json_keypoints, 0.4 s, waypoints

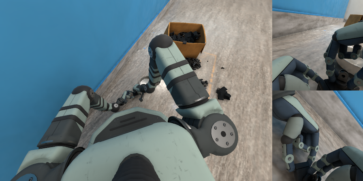R 428 -121 41, 0 0 -100, 84 54 0, 17, tips 11 22 104, 20 51 106, 5 52 105, -8 36 47. L 428 -90 24, -2 -87 -49, -100 2 0, 16, tips 12 -19 104, 12 -58 105, 5 -38 53, -9 -36 47. Head -17 63. Camera 113 -19 735, 43 -13 -89, -30 -96 0
{"right": {"points": [428.4, -121.9, 161.2, 412.7, -131.4, 41.2, 443.8, -111.5, 41.3], "thumb": [10.9, 21.6, 104.3], "index": [19.9, 50.8, 106.0], "middle": [4.8, 51.5, 105.3], "ring": [-8.1, 35.9, 47.1]}, "left": {"points": [430.3, 15.2, 81.9, 409.8, -89.2, 23.6, 446.3, -90.0, 23.6], "thumb": [12.2, -18.8, 104.3], "index": [12.3, -57.9, 105.1], "middle": [5.4, -37.9, 52.8], "ring": [-8.6, -35.8, 47.2]}, "head": [-0.300, 1.099]}

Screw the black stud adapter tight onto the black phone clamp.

{"right": {"points": [428.5, -121.8, 161.4, 418.9, -126.5, 41.4, 437.8, -116.1, 41.4], "thumb": [16.2, 41.7, 97.2], "index": [18.0, 39.3, 101.8], "middle": [4.8, 42.2, 100.9], "ring": [-8.1, 34.9, 48.0]}, "left": {"points": [430.2, 16.0, 82.2, 416.8, -88.6, 24.0, 438.7, -89.1, 23.9], "thumb": [12.8, -31.4, 101.4], "index": [14.7, -44.5, 102.2], "middle": [5.4, -38.0, 52.7], "ring": [-8.6, -35.4, 48.0]}}
